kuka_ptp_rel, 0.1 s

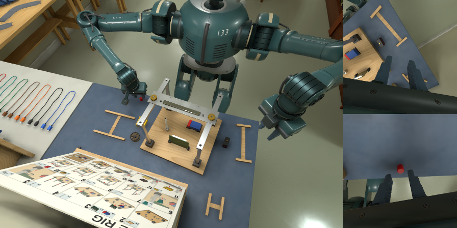R joints 111 64 -124 126 -81 83 43, 307 -277 53, -25 -6 -97, 23 -97 0, 33. L joints 124 53 -105 96 -69 100 -4, 450 278 262, 0 0 -100, 73 69 0, 33. Torso joints 345. Base. Camera 775 105 805, -47 -22 -86, -32 94 -6

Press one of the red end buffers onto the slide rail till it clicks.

; hold
